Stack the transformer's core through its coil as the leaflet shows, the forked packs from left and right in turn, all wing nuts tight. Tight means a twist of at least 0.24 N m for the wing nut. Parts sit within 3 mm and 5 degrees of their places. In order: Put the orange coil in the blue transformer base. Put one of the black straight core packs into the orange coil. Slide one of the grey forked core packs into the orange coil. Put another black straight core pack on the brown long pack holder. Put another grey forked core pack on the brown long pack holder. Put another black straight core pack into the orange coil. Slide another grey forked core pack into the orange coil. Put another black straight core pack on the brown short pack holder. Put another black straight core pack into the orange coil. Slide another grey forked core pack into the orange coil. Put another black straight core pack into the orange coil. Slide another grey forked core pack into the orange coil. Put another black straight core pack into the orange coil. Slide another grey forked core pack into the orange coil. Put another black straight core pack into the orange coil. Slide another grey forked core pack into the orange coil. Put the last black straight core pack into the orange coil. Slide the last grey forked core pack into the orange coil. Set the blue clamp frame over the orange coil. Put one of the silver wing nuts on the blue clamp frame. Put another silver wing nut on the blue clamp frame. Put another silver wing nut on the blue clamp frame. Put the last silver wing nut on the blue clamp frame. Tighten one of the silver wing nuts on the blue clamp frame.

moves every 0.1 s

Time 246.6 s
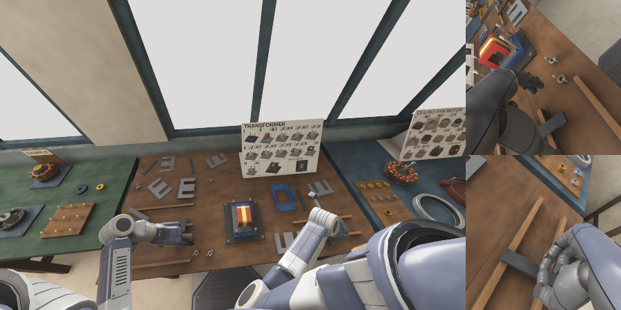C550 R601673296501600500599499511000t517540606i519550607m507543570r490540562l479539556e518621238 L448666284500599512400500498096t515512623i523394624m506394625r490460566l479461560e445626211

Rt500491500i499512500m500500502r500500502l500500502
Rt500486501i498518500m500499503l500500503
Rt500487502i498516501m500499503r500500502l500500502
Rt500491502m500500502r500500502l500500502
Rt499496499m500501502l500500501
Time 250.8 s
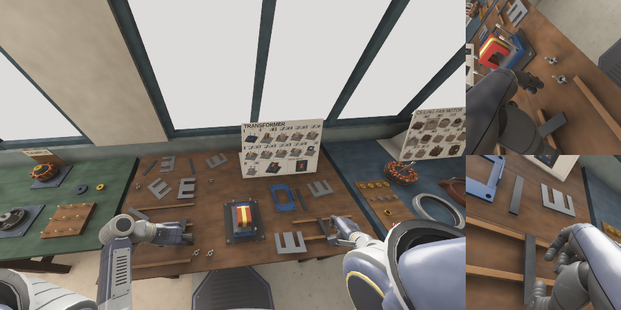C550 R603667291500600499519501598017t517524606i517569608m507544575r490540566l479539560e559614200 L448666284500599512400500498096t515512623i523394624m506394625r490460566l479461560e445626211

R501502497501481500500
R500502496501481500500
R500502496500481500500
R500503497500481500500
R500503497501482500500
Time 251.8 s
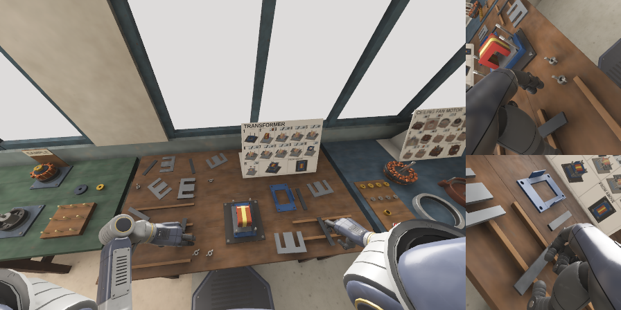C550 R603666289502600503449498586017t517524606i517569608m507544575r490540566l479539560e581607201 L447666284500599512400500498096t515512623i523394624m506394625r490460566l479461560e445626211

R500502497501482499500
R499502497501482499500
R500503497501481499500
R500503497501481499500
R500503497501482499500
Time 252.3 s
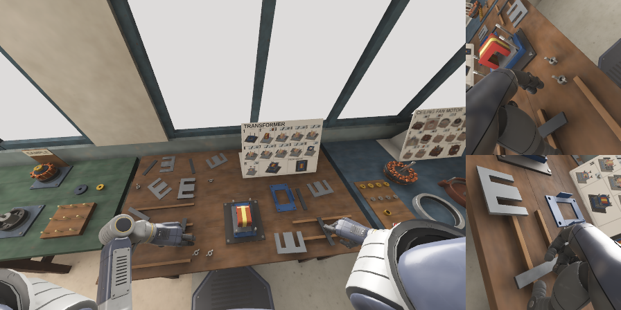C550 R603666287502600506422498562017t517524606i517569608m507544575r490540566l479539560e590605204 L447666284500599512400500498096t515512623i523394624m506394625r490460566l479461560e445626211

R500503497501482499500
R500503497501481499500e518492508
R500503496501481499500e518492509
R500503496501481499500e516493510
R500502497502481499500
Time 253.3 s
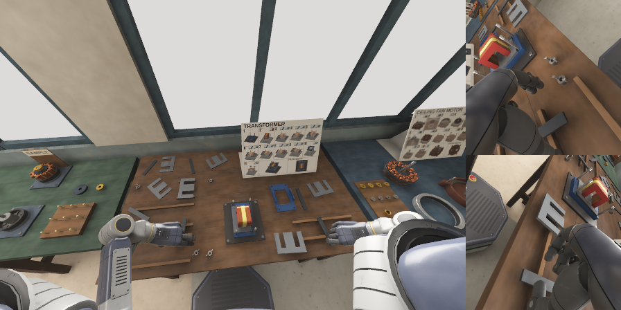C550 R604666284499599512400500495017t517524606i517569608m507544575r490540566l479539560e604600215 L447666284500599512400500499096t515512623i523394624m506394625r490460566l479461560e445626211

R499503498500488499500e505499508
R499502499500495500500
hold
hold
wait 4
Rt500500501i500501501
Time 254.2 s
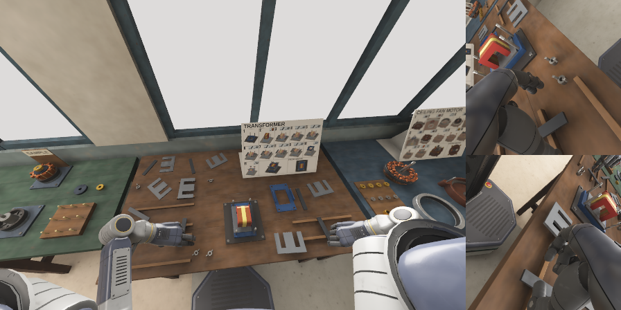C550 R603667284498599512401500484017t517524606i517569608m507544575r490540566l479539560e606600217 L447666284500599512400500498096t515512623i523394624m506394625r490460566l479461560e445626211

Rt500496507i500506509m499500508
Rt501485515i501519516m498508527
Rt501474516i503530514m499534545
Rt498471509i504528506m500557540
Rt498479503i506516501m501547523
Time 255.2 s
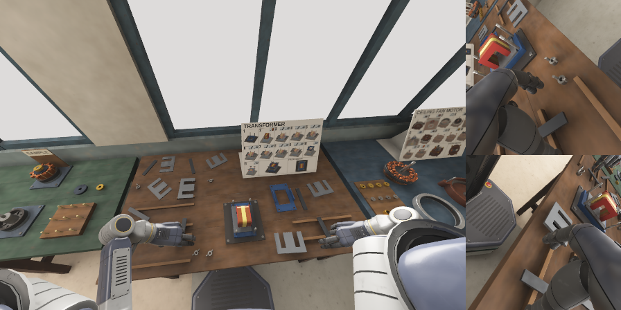C550 R603667284498599512401500484096t515488623i524606624m506606626r490540566l479539560e606600217 L447666284500599512400500498096t515512623i523394624m506394625r490460566l479461560e445626211

R499504500t500514501i500490501m500491499
R499505500t500511501i500487501m500489500
R499507501t500512500i500487500m500487500
R499508501t500511500i500489500m500487501
R499508501t500513500i500488500m500488500
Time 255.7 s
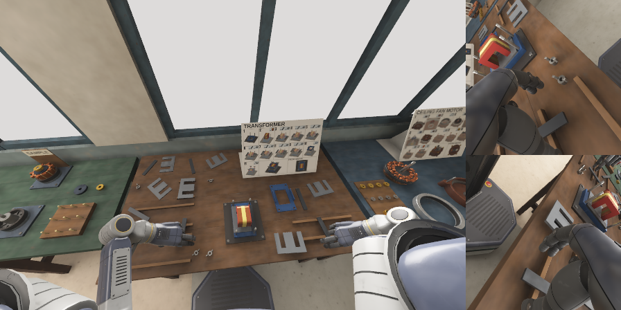C550 R603669285498599512401500484067t515506624i524587625m506588626r490540566l479539560e606600218 L447666284500599512400500498096t515512623i523394624m506394625r490460566l479461560e445626211

R499508500t500514500i500488500m500488500
R500508500500500499500t500512500i500488500m500488500
R500507500t500510500i500489500m500488500
R499507500t500507500i500495500m500495500
R499508500t500502500i500496500m500495500
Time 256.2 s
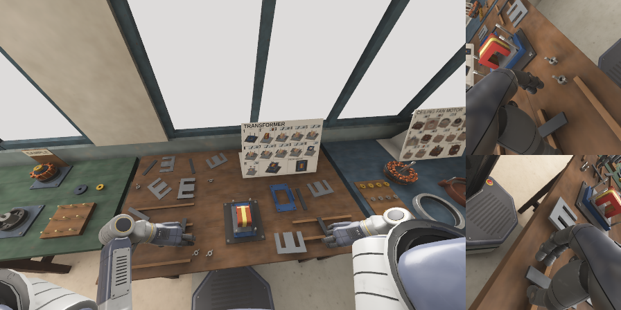C550 R603672285498599512401500484035t515522625i524572625m506573625r490540566l479539560e605601219 L447666284500599512400500498096t515512623i523394624m506394625r490460566l479461560e445626211

R499508500t500499500i500499500m500499500
R499508500t500503499i500496499m500496499r500501499l500500499
R499508500t500501500i500499500m500499500r500501500l500500499
R500507499t500506499i500497499m500497499r500500499
R500506499t499500500i500501500m500501500r500500501l500500501
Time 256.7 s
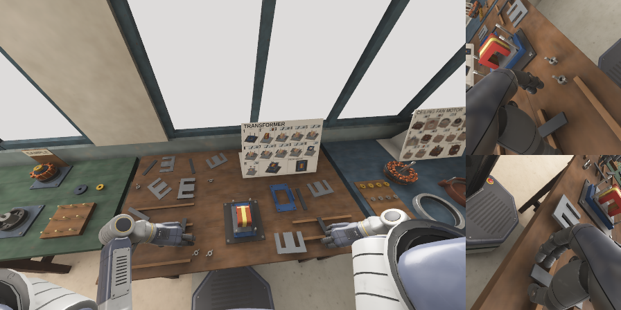C550 R603674285498599512401500484029t515525624i524568625m506569625r490540565l479539559e605602220 L447666284500599512400500498096t515512623i523394624m506394625r490460566l479461560e445626211

Rl500500501
Rt500498501
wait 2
Rt500502500
Rt500507499i500496500m500496500
hold
Rt500505500m500496501
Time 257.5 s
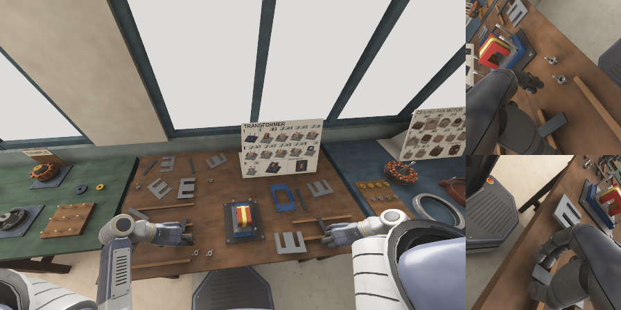C550 R603675285498599512401500484024t515528624i524567625m506568625r490540566l479539560e605602220 L447666284500599512400500498096t515512623i523394624m506394625r490460566l479461560e445626211

Rt500503500i500496500m500496500
Rt500503500m500495500
Rt500504500i500496501m500494500
Rt500504500i500496500m500495500
Rt500499500i500497500m500500499
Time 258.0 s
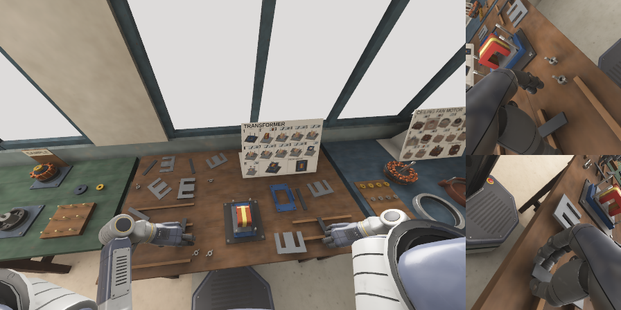C550 R603675285498599512401500484016t515531625i524563626m506562626r490540566l479539560e605602220 L447666284500599512400500498096t515512623i523394624m506394625r490460566l479461560e445626211

Rt501510497i499496498m500495497r500500499l500500499
Rt502521493i498492497m500491496r500500497l500500497
Rt503528489i498489496m499488495l501500497
Rt503526490i498488496m499488495r500500497
Ri498487496m499487495r500500497l501501497
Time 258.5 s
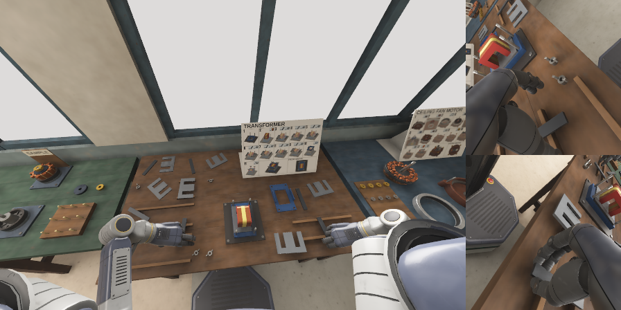C550 R603675285498599512401500484013t515533624i524562625m506562625r490540563l479539557e605602220 L447666284500599512400500498096t515512623i523394624m506394625r490460566l479461560e445626211

hold
R500500499r500500497
R500496499r500500497l500500498
R500494499
R499493500r500501497l500500498
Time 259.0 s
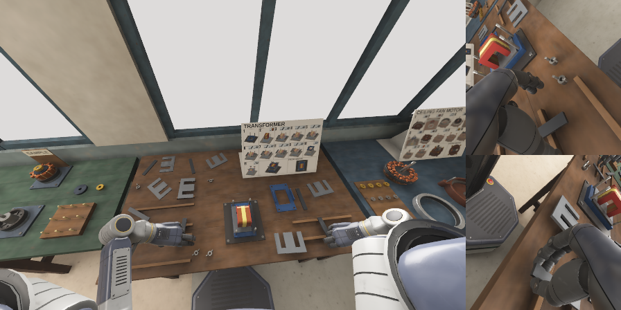C550 R604672285499599512401501484013t515533624i523561625m506561625r490540559l479540553e605602219 L447666284500599512400500498096t515512623i523394624m506394625r490460566l479461560e445626211

R498493500
R498496499
R499499499r499501499l500501499
hold
hold
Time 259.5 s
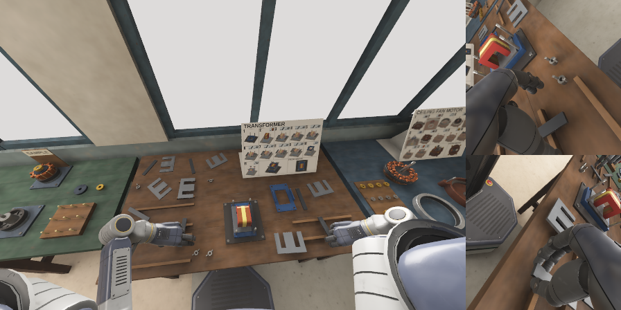C550 R603670285498599512401500484013t515533624i523561625m506561626r490542556l479541551e605601219 L447666284500599512400500498096t515512623i523394624m506394625r490460566l479461560e445626211

R498501500
R492494501
R485486503
R479478505501500500500
R474473507
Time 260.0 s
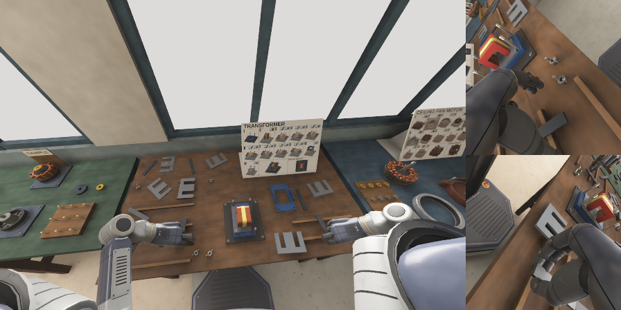C550 R597663287499599512401501484013t515533624i523561625m506561626r490542556l479541551e605600217 L447666284500599512400500498096t515512623i523394624m506394625r490460566l479461560e445626211

R470475507
R466480505501500501500
R462487504502501501500t502525490r500501499l500501499
R459493504503501501500
R459495505503501502500t499522491i499492497m500484492
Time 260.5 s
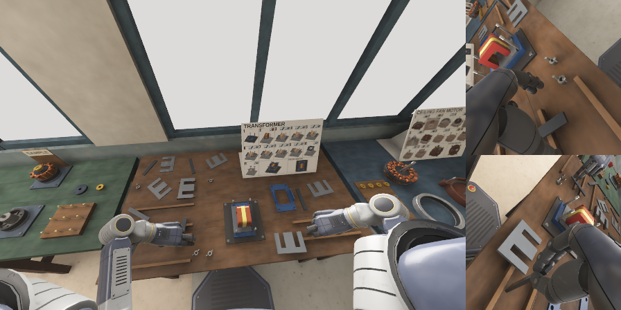C550 R578652290498599515401500484003t519540622i522551622m505564627r490542556l478542551e602602215 L447666284500599512400500498096t515512623i523394624m506394625r490460566l479461560e445626211

R460494505502501502500t496517493m500479490
R459494504502501502500
R458495504503501501500e493507502
R458495503503502501500t495519492i500499500e494507503
R458494502503502502500
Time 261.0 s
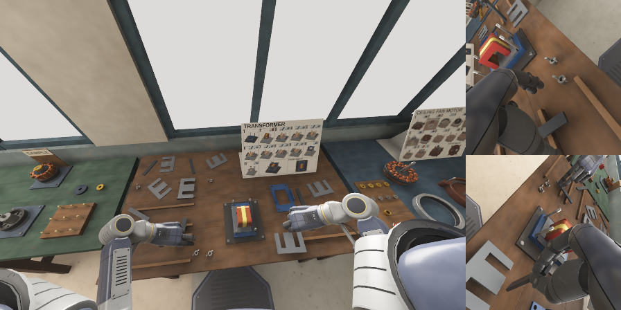C550 R556648293496598519401499487003t518538623i522549622m508564627r490543556l478542551e598607217 L447666284500599512400500498096t515512623i523394624m506394625r490460566l479461560e445626211

R458497502
R458500501
R457503502
R457504503
R457503501
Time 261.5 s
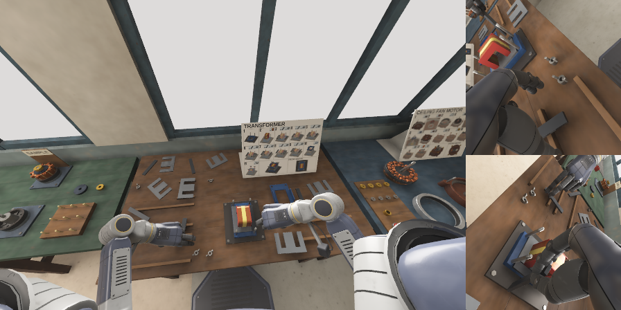C550 R532647295495598521401498488004t518538623i522549622m508564627r490543556l478542550e593615224 L447666284500599512400500498096t515512623i523394624m506394625r490460566l479461560e445626211

R458502500
R457502499t496519492i500501500m497479489
R457503499e481515522
R459505500m497480490e481513519
R463510500t502527489i499497499m497484493e481511514
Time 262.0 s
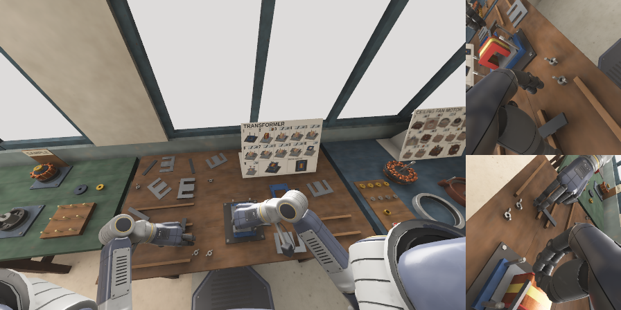C549 R509647295496598521401498488000t514544621i522552623m507551621r490543556l478542550e583623236 L447666284500599512400500498096t515512623i523394624m506394625r490460566l479461560e445626211

R475512500t504517492i499494498m499495499e489506508
R501500499500500500500t501494503i501504502m500503504r500498511l501497509 L500501499
Rt500496503i502501502m500501503
Rm500499502
R501501499t500501501i500498501m500497501
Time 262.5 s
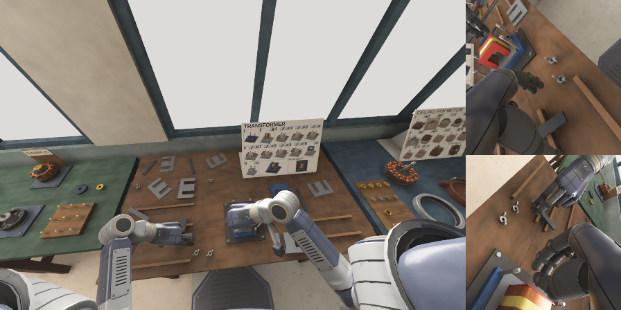C550 R506648295496598521401498488000t515541624i524554625m506553625r490540566l479539559e581624237 L448666284500599512400500498096t515512623i523394624m506394625r490460566l479461560e445626211

Ri500497500m500499500
Rt501510496i499495498m500495497r500500498l500500499
Rt503521492i498490496m499490495r500500497l500500497
Rt503526488i497488495m499487493r500500497
Rt502520491i497491497m499492496l501500498
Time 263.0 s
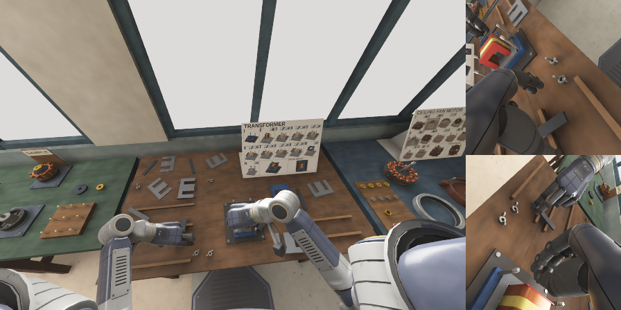C550 R506648295496598521401498488000t515546623i524551625m505550624r490541564l479539557e581624237 L448666284500599512400500498096t515512623i523394624m506394625r490460566l479461560e445626211

Rt501507497i499504501m500490490
Rt501481505i498526504m502489478r500500501l501500500
Rt498459505i494545500m500492460r500500502l500500501
Rt496450503i492544497m501500460l500500502
Rt499463499i494528495m501507475r500500502
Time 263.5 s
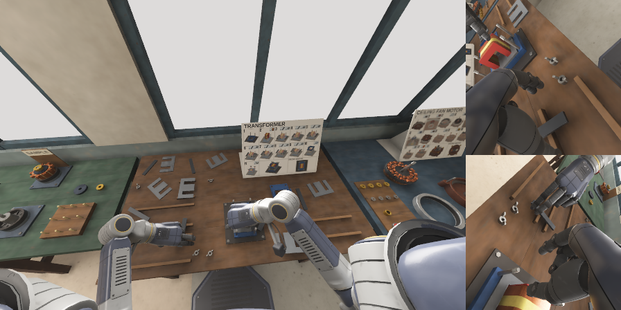C550 R506648295496598521401498488036t514515627i519593627m505538584r490540565l479539558e581624237 L448666284500599512400500498096t515512623i523394624m506394625r490460566l479461560e445626211

Rt501475496i496513496l500500502
Rt501485497
hold
Rt499500500i500496501
R505503501499503500500t500514501i500484501
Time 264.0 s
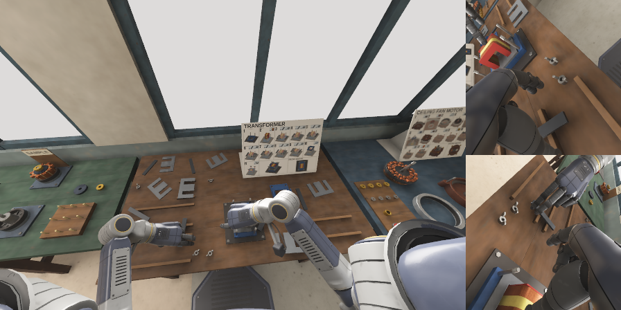C550 R506648295496598521401498488070t515489623i515605624m506543575r490540566l479539559e581624237 L448666284500599512400500498096t515512623i523394624m506394625r490460566l479461560e445626211

R512504503497507500500t500515500i499482497
R520505504495510500500t500512497i499485493
R527507505494513500500t500509491i501487483
R529507506494515500500t501512484i502489487
R529507506494516500500i502490491
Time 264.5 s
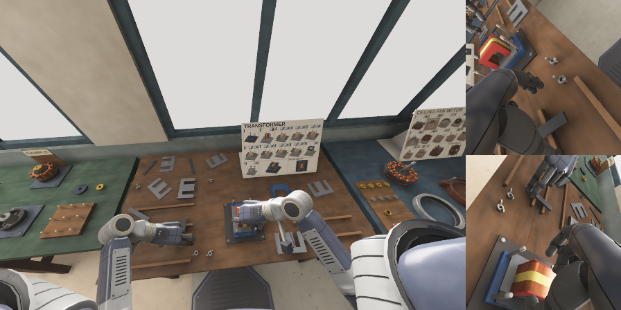C550 R518649297499599512400498509034t516511616i516578610m506543575r490540566l479539559e585622231 L448666284500599512400500498096t515512623i523394624m506394625r490460566l479461560e445626211

R529506506493516500500t501511490i501491498
R530506506493515500500t501510496i500495499
R529508507494515500500t500502500i500497500m500500499e502495490
R526512509496515500500t500502499i501494498m500500498r500500499l500500499
R522519510497514500500t500501500i500499500m500501500r500499500l500500501
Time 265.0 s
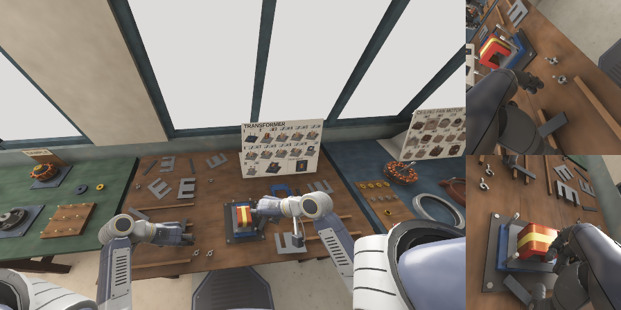C550 R533652301500600501407500538020t517521607i517569607m506543574r490540566l479539559e586619225 L448666284500599512400500498096t515512623i523394624m506394625r490460566l479461560e445626211

R518526510499514500500m500500501l500500501
R515530510500513500500t500502499i500499500m500500501r500500501l500500501
R514532509501512500500t500500499i500501501
R507530507501509500500t500501500
R498528505
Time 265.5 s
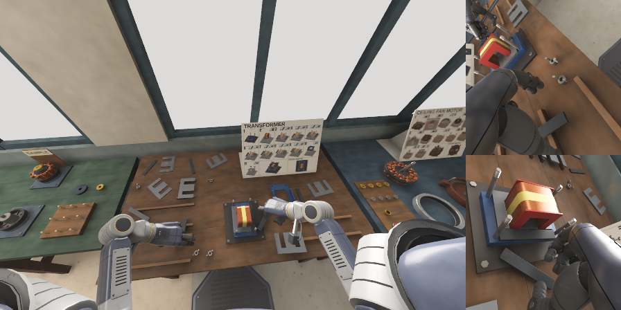C550 R541667307500600500418500558017t517524606i517569608m506543574r490540566l479539560e584618220 L448666284500599512400500499096t515512623i523394624m506394625r490460566l479461560e445626211

R493523503
R493516502
R496510501
hold
hold
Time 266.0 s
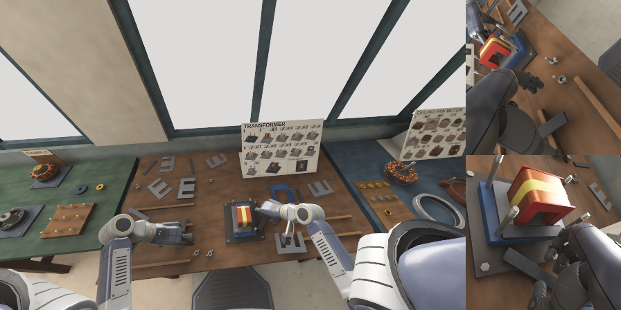C550 R539674308500600500419500558017t517525606i517569608m506543574r490540566l479539560e582620221 L448666284500599512400500498096t515512623i523394624m506394625r490460566l479461560e445626211

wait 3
R501503499
hold
hold
Rt501501500i500499500
R500503500500500501500
R499504500499499502500t500501500
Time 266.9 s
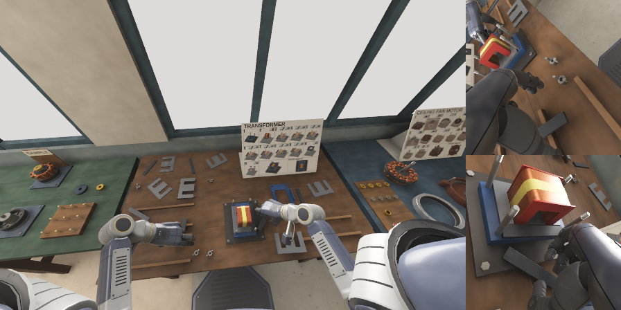C550 R539674308499600500419499558016t517525606i517569608m506543574r490540566l479539560e583620221 L448666284500599512400500498096t515512623i523394624m506394625r490460566l479461560e445626211

R499506500499498504500
R498507500499498505500
R498508499499499506500
R498508500499499506500
R500508500499499504500e501501503
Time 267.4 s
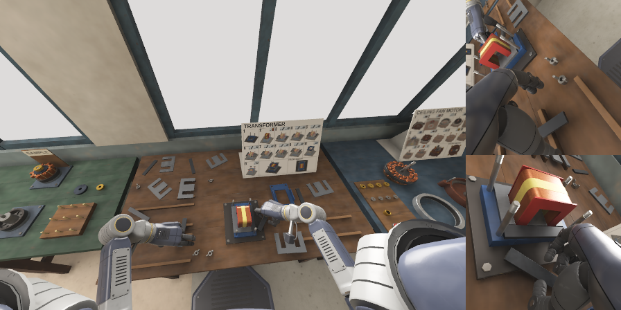C550 R538676308490599498417493556015t517525606i517568608m506543574r490540566l479539560e581621223 L448666284500599512400500498096t515512623i523394624m506394625r490460566l479461560e445626211

R500508500
R501508499
R499507499
R500506499
R500505500
